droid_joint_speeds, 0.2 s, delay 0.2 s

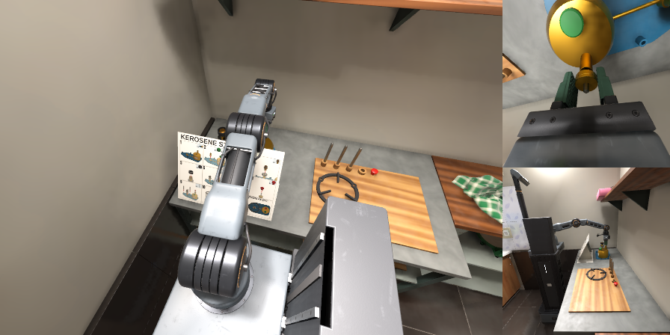R joints 86 71 38 0 71 -167, 103 -637 186, 0 0 -100, 99 -16 0, 33. Torso joints 595. Base. Head -75 52. Camera -41 94 836, 16 -59 -79, -97 -26 0

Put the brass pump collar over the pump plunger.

[0.00, 0.00, 0.06, 0.00, -0.06, 0.00, 0.68, 0.000, 0.000, 0.000, 0.00, 0.00, 0.00]
